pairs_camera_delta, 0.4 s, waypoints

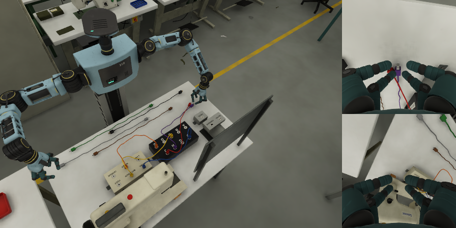R -557 267 998, 19 61 77, 30 -78 54, 20, tips 19 -19 109, 19 18 108, -19 21 131, -19 -21 131. L 191 -99 1609, -24 68 69, 69 62 -37, 24, tips 19 20 109, 19 -20 109, -19 -14 131, -19 14 131. Base. Camera 1306, 6 -55 -83

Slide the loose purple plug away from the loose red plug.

R: position x=+0 y=+0 z=+0 grip=+1 thumb thumb_x=+0 thumb_y=+0 thumb_z=+0 index index_x=+0 index_y=+0 index_z=+1 middle middle_x=+0 middle_y=+0 middle_z=+0 ring ring_x=+0 ring_y=+0 ring_z=+0 | L: position x=-3 y=+4 z=+7 rotation rx=-0.1 ry=+0.0 rz=+0.1 grip=-1 index index_x=+0 index_y=+0 index_z=+0 middle middle_x=+0 middle_y=+0 middle_z=+0 ring ring_x=+0 ring_y=+0 ring_z=+0 | base forward=+0 left=+0 turn_left=+0.0
